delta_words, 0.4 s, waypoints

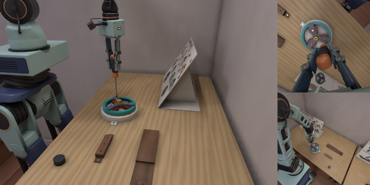R -107 249 829, 1 100 1, -70 0 72, 31. Base. Camera 466, 0 42 91, 100 1 0

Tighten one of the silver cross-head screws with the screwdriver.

R down 1 away 3 cw 47 tipleft 1 close 11 B500500500
